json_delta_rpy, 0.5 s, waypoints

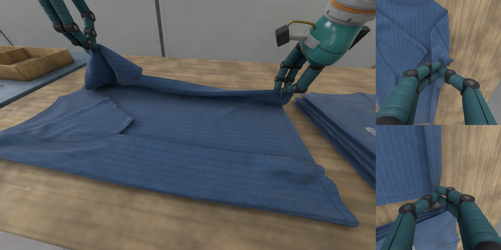R 545 -87 69, 29 6 -96, 93 21 29, 0, tips 0 -7 146, 12 5 147, -12 4 147. L 423 383 155, 14 3 -99, 95 27 14, 0, tips 0 9 145, 12 -3 147, -12 -4 146. Base. Head 22 45. Camera 184 30 226, 66 27 -71, 37 -93 0

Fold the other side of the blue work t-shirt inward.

{"right": {"position": {"x": -12.1, "y": -3.7, "z": -7.6}, "rotation": {"roll": 1.1, "pitch": -5.0, "yaw": 0.0}, "thumb": {"thumb_x": 0.0, "thumb_y": 21.8, "thumb_z": -12.1}, "index": {"index_x": 0.0, "index_y": -17.8, "index_z": -9.1}, "middle": {"middle_x": 0.0, "middle_y": -17.5, "middle_z": -9.0}}, "left": {"position": {"x": -46.8, "y": -9.3, "z": -37.6}, "rotation": {"roll": -1.3, "pitch": -1.4, "yaw": 6.8}, "thumb": {"thumb_x": 0.0, "thumb_y": -21.0, "thumb_z": -11.5}, "index": {"index_x": 0.0, "index_y": 17.4, "index_z": -9.5}, "middle": {"middle_x": 0.0, "middle_y": 16.3, "middle_z": -8.5}}, "base": {"forward": 0.1, "left": 0.1, "turn_left": 0.0}}
